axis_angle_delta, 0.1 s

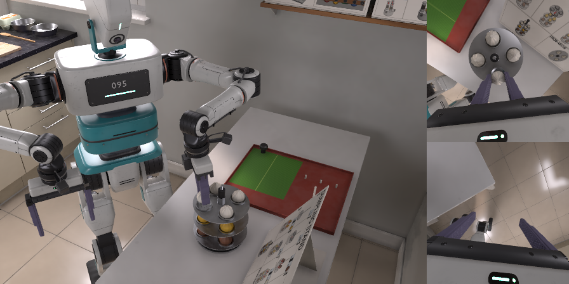R 408 -251 938, 0 0 -100, 1 -100 0, 128. L 500 136 970, 1 10 -99, 99 -17 0, 38. Base. Camera 1292 -236 1758, -74 37 -56, 44 90 2

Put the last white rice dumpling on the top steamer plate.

right position: 0.0 0.0 0.0
left position: 0.0 0.0 -1.1; gripper: 3.7
base: 0.0 0.0 0.0
